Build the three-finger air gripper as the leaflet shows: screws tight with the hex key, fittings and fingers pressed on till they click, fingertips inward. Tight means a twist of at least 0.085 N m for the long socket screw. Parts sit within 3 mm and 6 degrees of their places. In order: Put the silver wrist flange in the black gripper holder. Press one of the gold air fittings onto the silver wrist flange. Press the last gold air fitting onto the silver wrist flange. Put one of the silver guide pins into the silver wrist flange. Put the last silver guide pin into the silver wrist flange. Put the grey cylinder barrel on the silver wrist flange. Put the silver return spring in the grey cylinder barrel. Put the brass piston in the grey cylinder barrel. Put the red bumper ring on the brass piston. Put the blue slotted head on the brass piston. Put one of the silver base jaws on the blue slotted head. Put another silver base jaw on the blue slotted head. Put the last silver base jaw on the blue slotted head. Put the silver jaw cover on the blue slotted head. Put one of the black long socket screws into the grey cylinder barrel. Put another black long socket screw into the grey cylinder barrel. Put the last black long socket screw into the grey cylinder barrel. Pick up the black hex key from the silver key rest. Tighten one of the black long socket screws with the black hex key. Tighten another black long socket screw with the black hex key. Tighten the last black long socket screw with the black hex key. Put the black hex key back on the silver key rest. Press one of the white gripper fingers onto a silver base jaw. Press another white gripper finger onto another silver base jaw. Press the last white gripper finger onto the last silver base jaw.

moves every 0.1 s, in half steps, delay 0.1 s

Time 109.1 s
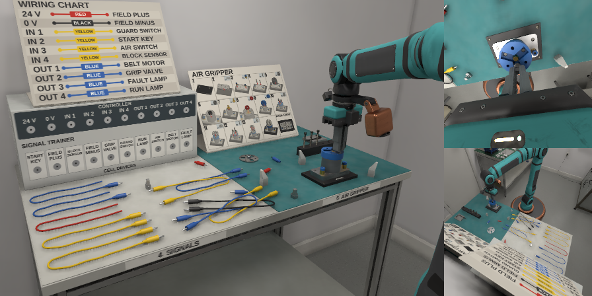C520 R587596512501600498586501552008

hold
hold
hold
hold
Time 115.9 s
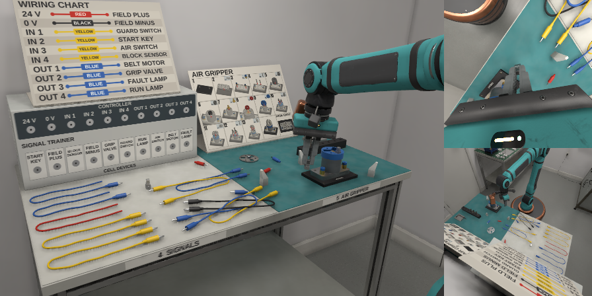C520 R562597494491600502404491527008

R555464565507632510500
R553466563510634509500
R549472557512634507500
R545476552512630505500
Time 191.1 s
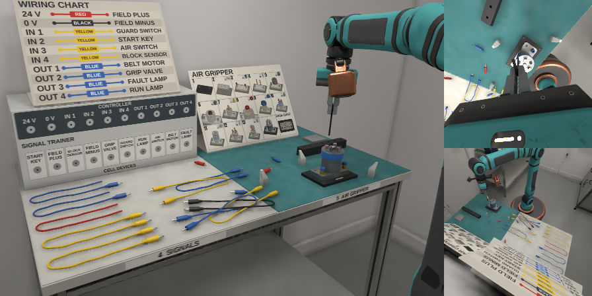C520 R582573523500600501597500477004

R495516482
hold
R500502496
hold
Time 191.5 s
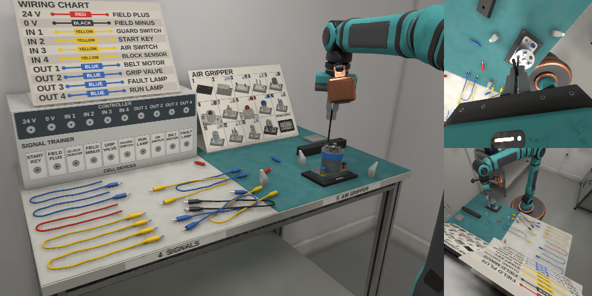C520 R582575521500600500597500477004

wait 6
R500504498500504500500
R500510498500506500500
R500512498500506500500
R500508498
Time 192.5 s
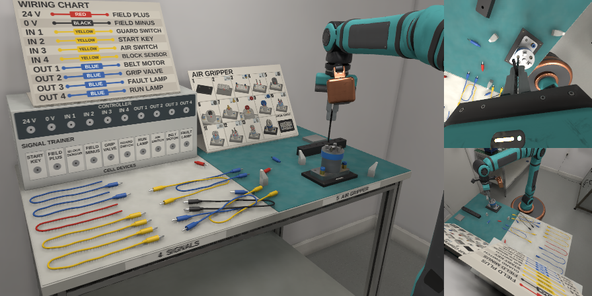C520 R582576521500600500597500475004

R500506498
R500504498
R502506498
R502506498
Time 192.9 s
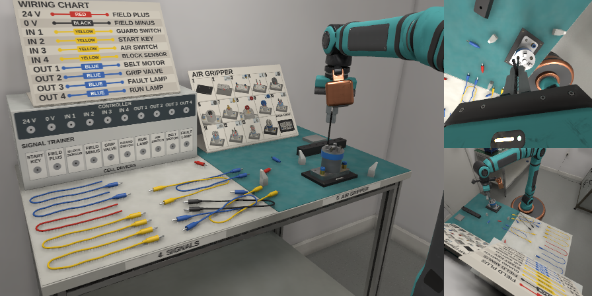C520 R582577521500600500597500474004

hold
hold
R500500498500522500500
R500500498500548500500
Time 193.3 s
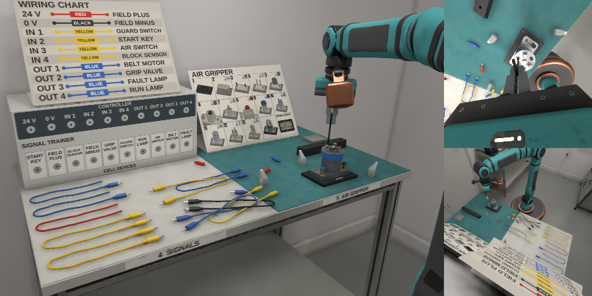C520 R582578521500600500597500474004

R500500498500584500500
R500500498500614500500
R500500498500632500500
R500500498500640500500
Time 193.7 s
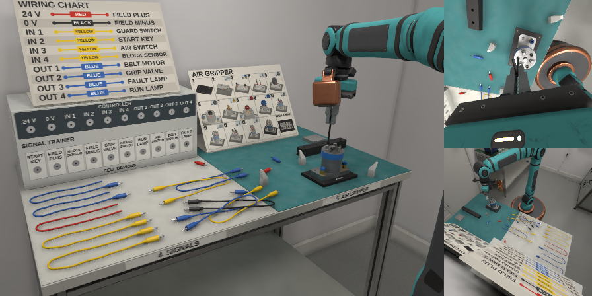C520 R582578521500600500574500433004

R500500498500642500500
R500500498502644500500
R500500498502644500500
R500500498502644500500
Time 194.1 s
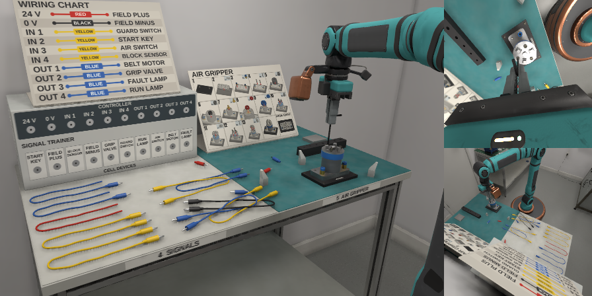C520 R582578520501600500504500400004

R500500498500644500500
R500500498500644500500
R500500498500644500500
R502500498502644500500
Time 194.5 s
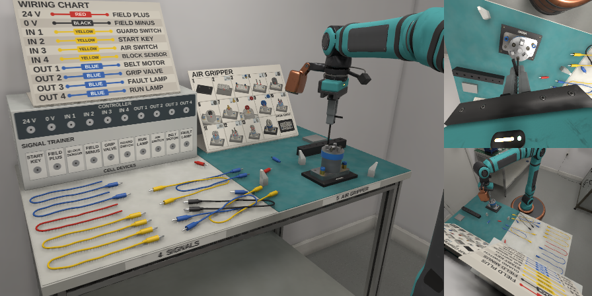C520 R582578520500600499431500428004

R502500498502644500500
R500500498500644500500
R500500498500644498500
R500500498500644498500
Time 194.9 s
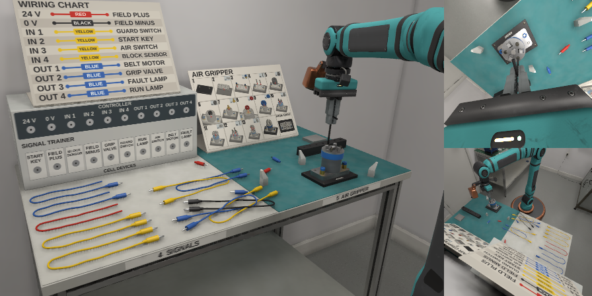C520 R582578520499600500400499490004

R500500498500642498500
R500500498500642500500
R500500498500642500500
R500500498500644500500
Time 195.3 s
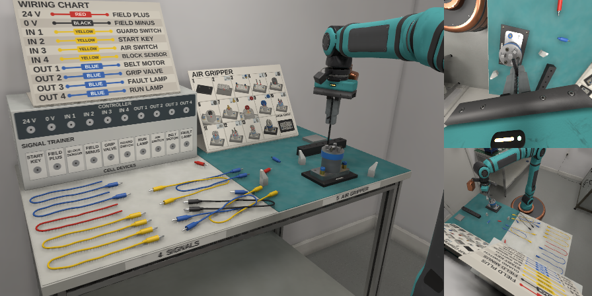C520 R582578521500600500431500572004

R500500498500644500500
R500500498500644500500
R500500498500644500500
R500500498500644500500
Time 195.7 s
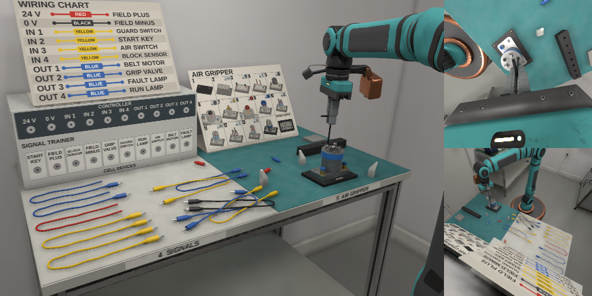C520 R582578521499600500505500600004

R500500498500642500500
R500500498498642500500
R500500498498628500500
R500500498500606500500
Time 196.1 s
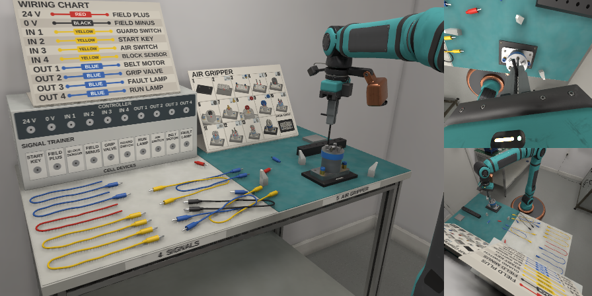C520 R582578521500600501568500573004

R500498498500564500500
R500496498500516500500
R500492498500488500500
R500490498
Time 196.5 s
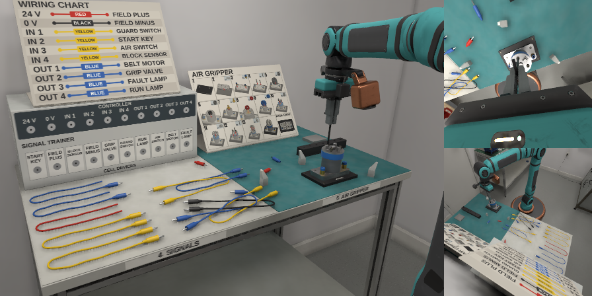C520 R582578521500600500593500537004

R500488496500478500500
R500490498500464500500
R500492498500434500500
R500496498500402500500
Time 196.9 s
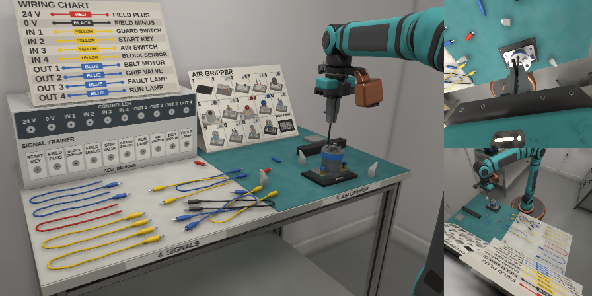C520 R582577521500600500586500552004

R502496498500376500500
R502498498500364500500
R502498500500360500500
R500498498502358500500
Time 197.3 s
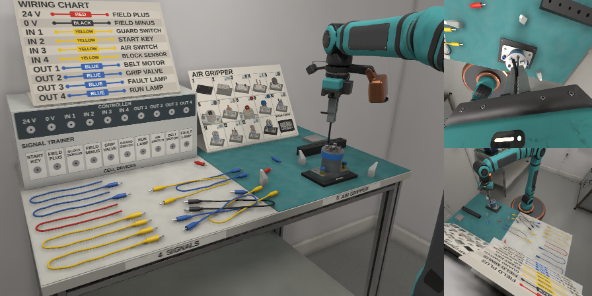C520 R582577521500600500544500590004

R500498498502356500500
R500496498502356500500
R500498498500356500500
R500498500500358500500
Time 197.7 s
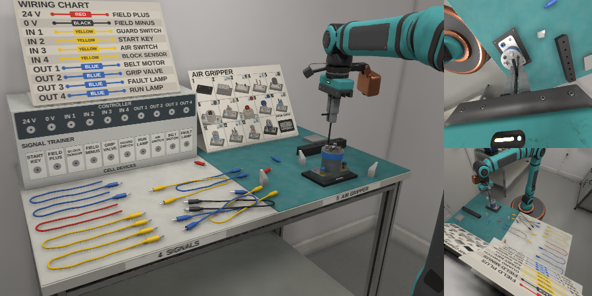C520 R582577521500600500456500590004

R500498498500358500500
R500498498500358500500
R500496498500356500500
R500498498500356500500
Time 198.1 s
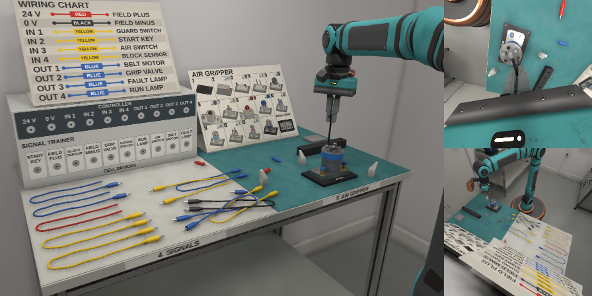C520 R582577521501600499405501531004

R500498498500356502500
R498498498500356502500
R500496498500358502500
R500496498500358500500
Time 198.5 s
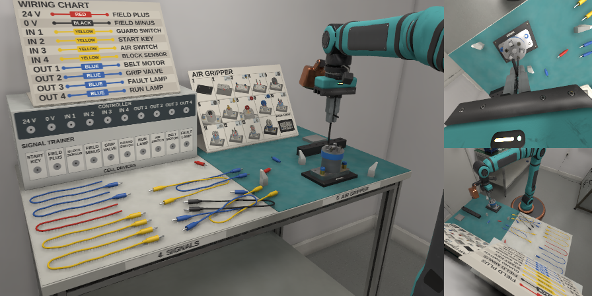C520 R582577520501600500412500453004

R500498498500358500500
R500498498500356500500
R500498498500356500500
R500498498500356500500
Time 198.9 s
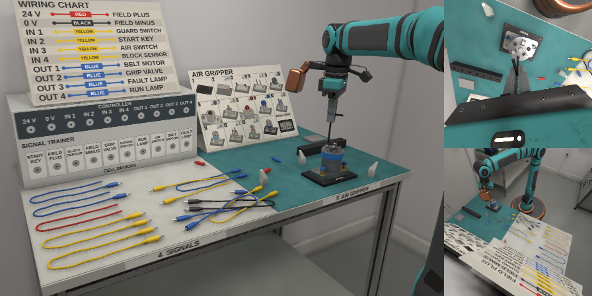C520 R582577520501600500463501407004

R500498498500356500500
R500498498498356500500
R500498498498368498500
R500498498500392498500
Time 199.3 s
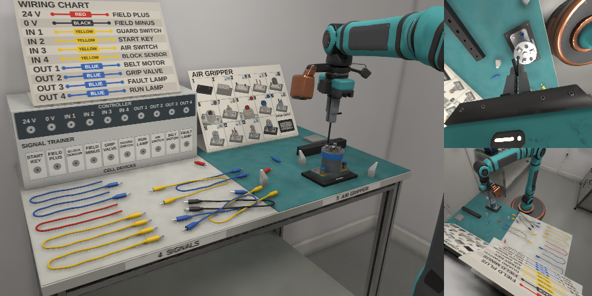C520 R582577520500600501551501414004

R500500498500424500500
R500500498500456500500
R500502498
R500504498
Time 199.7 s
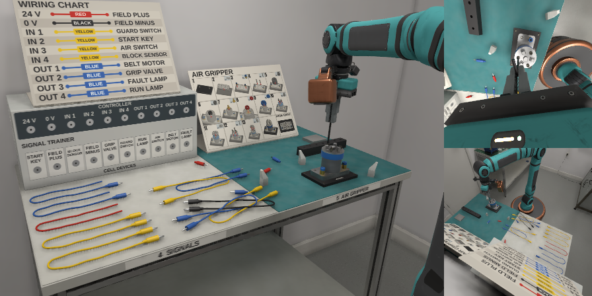C520 R582577521500600501582500442004

R500506498
R500506498
R500506498
hold
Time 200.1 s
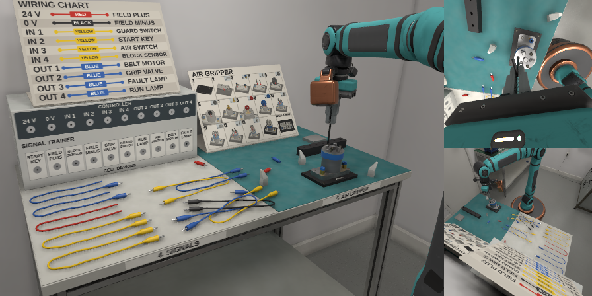C520 R582578521500600500583500444004

hold
R500502498500528500500
R500502498500558500500
R500502498500596500500
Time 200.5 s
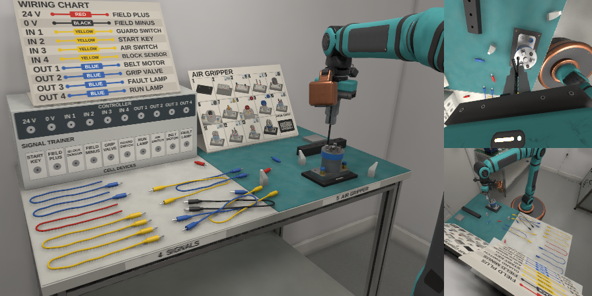C520 R582578521500600501575500434004

R500500498500620500500
R500500498500636502500
R500500498500642502500
R500502498502644502500
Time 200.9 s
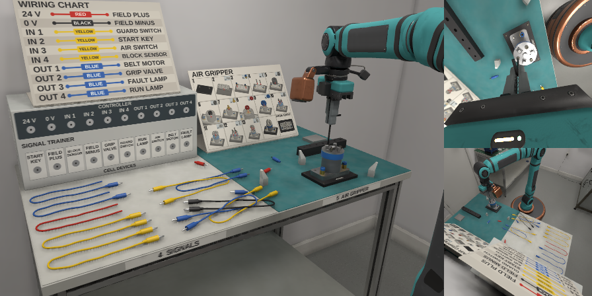C520 R582578520501600500515500401004

R500502498502644500500
R500502498500644500500
R500502498500644500500
R500502498500644500500
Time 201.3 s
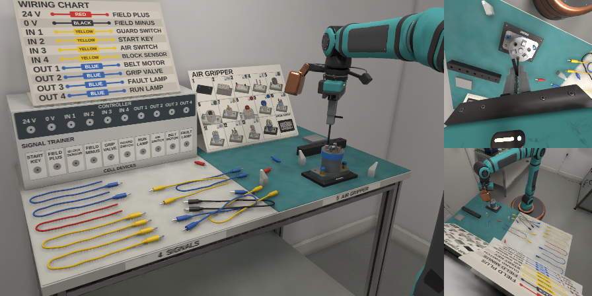C520 R582578520500600500440500420004

R500502498502646500500
R500502498502646500500
R502502498500646500500
R502500498500644500500
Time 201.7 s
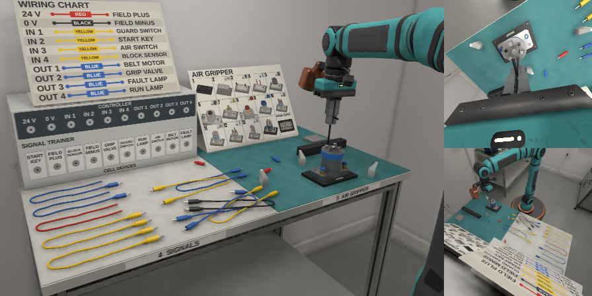C520 R582578520500600500401500489004

R502500498500644500500
R500500498500644498500
R500500498500644498500
R500500498500644498500
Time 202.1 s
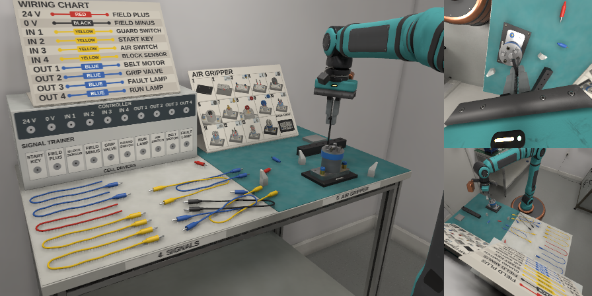C520 R582578521499600500417500556004

R500500498500644500500
R500500498500644500500
R500500498500644500500
R500500498500644500500
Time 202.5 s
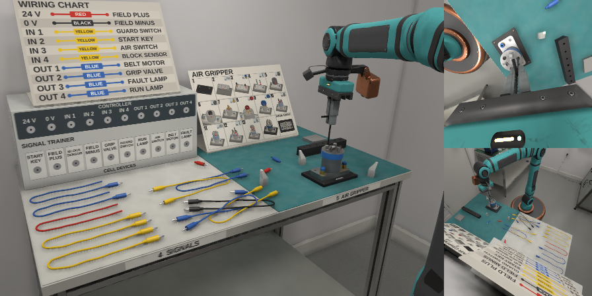C520 R582578521499600500493500600004

R500500498500644500500
R500500498500644500500
R500500498500642500500
R500500498500630500500
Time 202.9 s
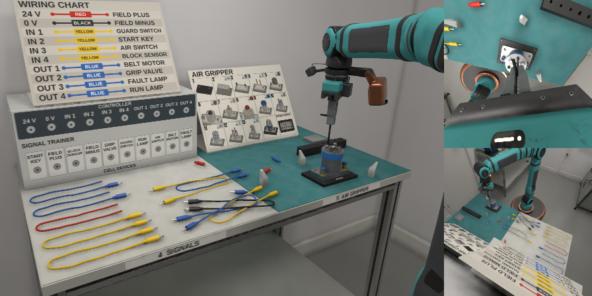C520 R582578521500600501567499574004

R500500498500610502500
R500498498500564502500
R500496498500514502500
R500492498500488500500
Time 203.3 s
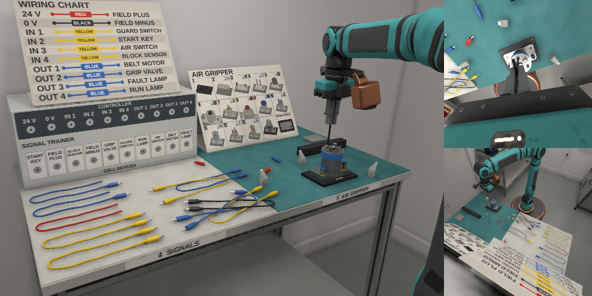C520 R582578521500600501593500537004

R500488498500484500500
R500488498500478500500
R500490498500460500500
R500494498500426500500
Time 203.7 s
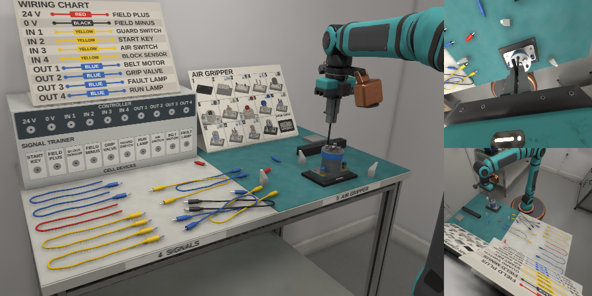C520 R582577521500600500588500547004

R500496498500396500500
R500496498500372500500
R502498498500362498500
R502498498502358498500
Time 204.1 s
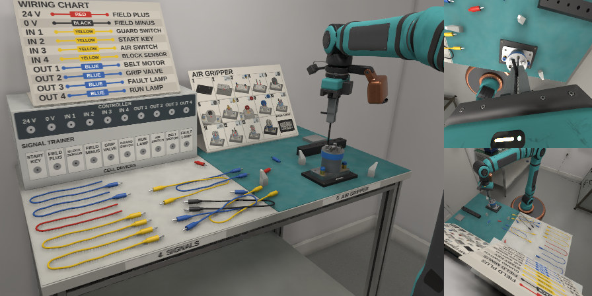C520 R582577521499600500549500587004

R500498498502358500500
R500496498500358500500
R500496498500358500500
R500498500500356500500
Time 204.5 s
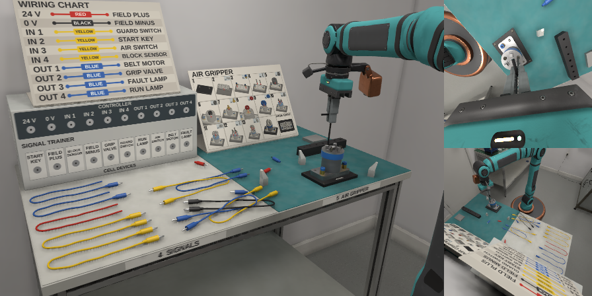C520 R582577521500600500462500593004

R500498500502356500500
R500498500502356500500
R500498498500356500500
R500498498500358500500
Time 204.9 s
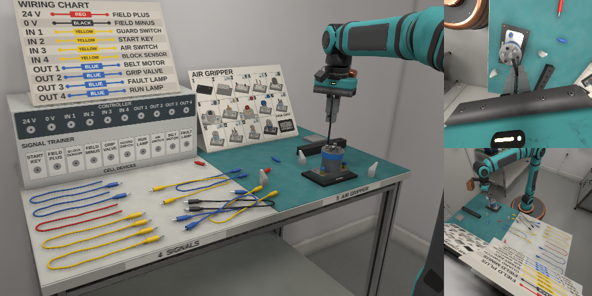C520 R582577521500600500411500546004

R500498498500358500500
R500498498500358500500
R500498498500356500500
R500498498500356500500
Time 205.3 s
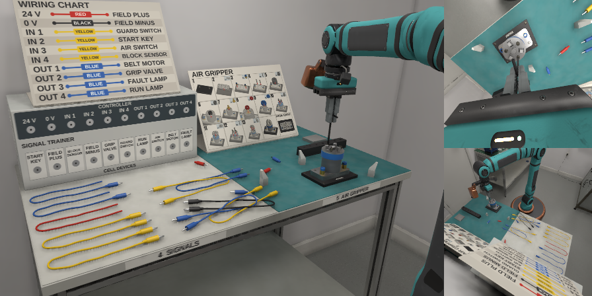C520 R582577521501600500409501458004

R500498498498356500500
R500498498498356500500
R500498498498358500500
R500498498500358500500
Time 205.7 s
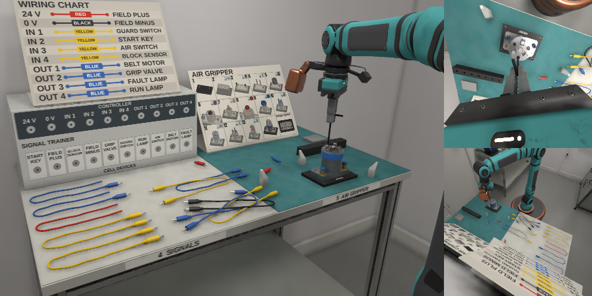C520 R582577521501600500468501405004

R500498496500358500500
R500496496500356500500
R500498498498356500500
R500498498498372500500
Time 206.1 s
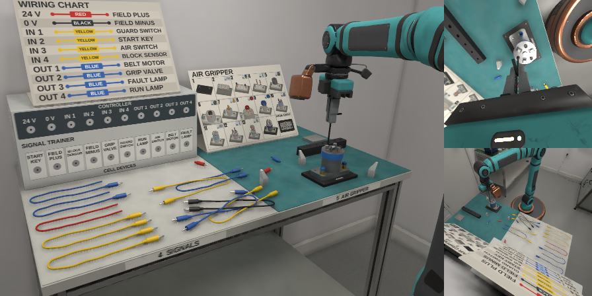C520 R582577520500600501546501411004

R500498498498396500500
R500498498500430500500
R500500498
R500504498
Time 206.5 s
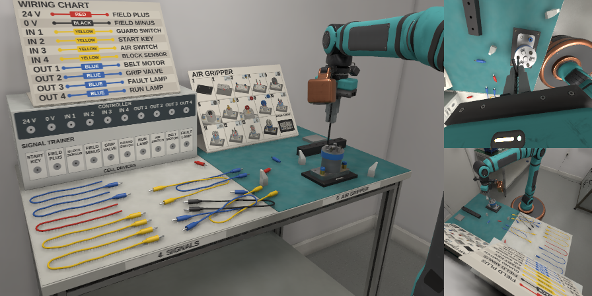C520 R582577521500600501581500442004

R500504498
R500506498
R500506498
R500506498
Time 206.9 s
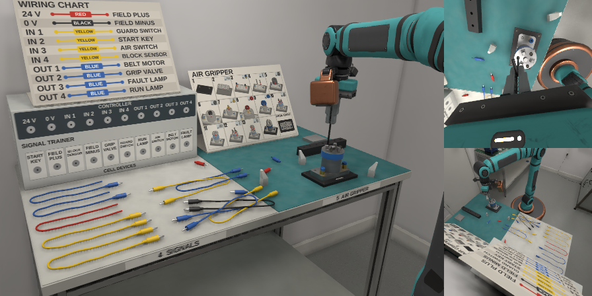C520 R582578521500600501582500443004

hold
hold
R500502498500526500500
R500502498500558500500
R500502498500594500500
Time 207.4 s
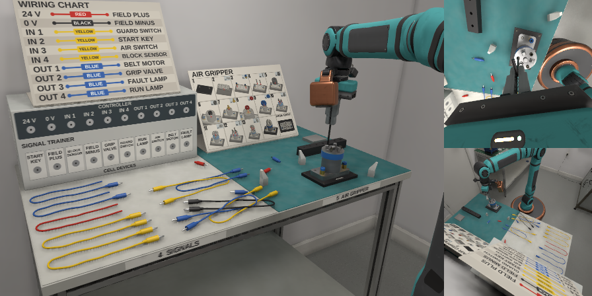C520 R582578520500600501579500438004

R500502498500620500500
R500502500500634502500
R500502500500642502500
R500502500500644502500
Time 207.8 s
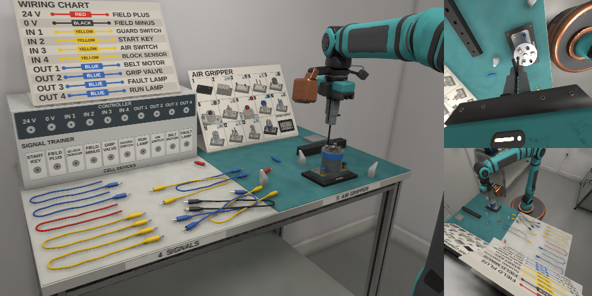C520 R582578520500600500526500403004

R500502498500644500500
R500500498502644500500
R500500498502644500500
R500500498502646500500
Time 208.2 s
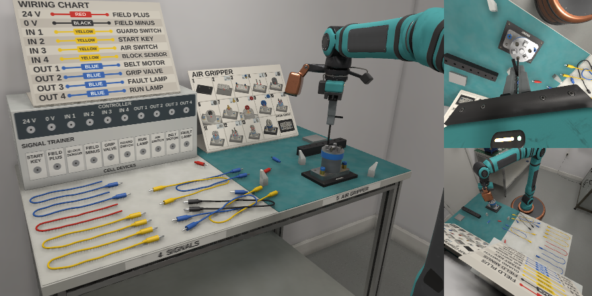C520 R582579521500600500448500414004

R500500498502646500500
R500500498500646500500
R500500498500644500500
R500500498500644500500
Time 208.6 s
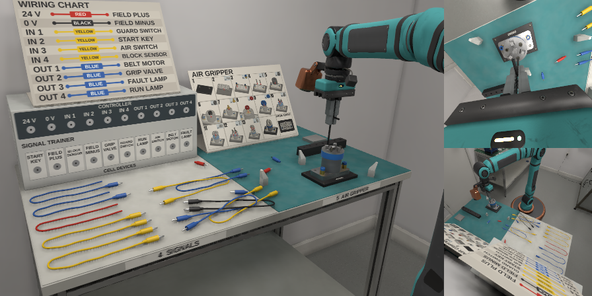C520 R582579521500600500402500479004

R500502498500644500500
R500502498500644498500
R500500498500644498500
R500500498500644498500
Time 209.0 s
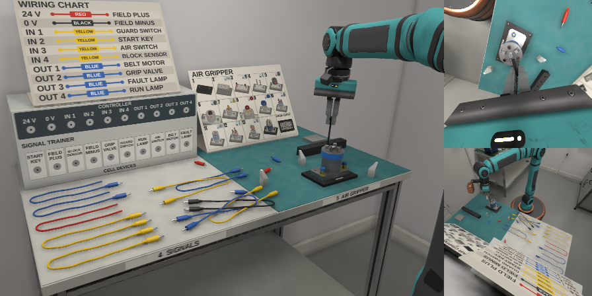C520 R582579521499600500412500547004

R500500498500644500500
R500500498500644500500
R500500498500644500500
R500500498500644500500
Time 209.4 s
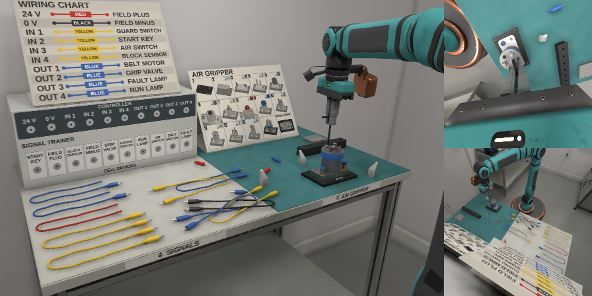C520 R582579521500600500473500596004

R500500498500644500500
R500500498500644500500
R500500498500642500500
R500500498500630500500
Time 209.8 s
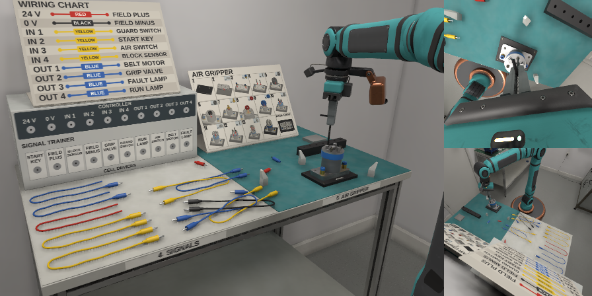C520 R582579521500600501559499580004

R500500498500610502500
R500498498500564502500
R500496498500516502500
R500492498500488500500
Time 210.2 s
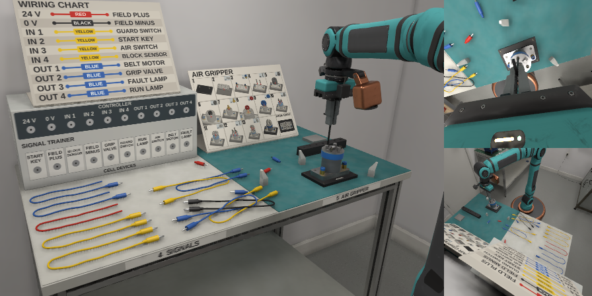C520 R582579521500600501592500539004

R500488498500484500500
R500488498500476500500
R500490498500460500500
R500494498500426500500
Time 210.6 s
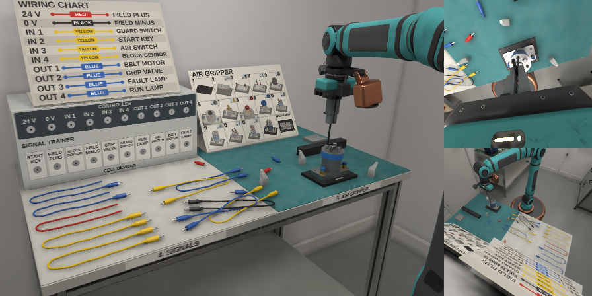C520 R582577521500600500588500547004

R500496498500396500500
R500496498500372500500
R502498498500362498500
R502498498502358498500
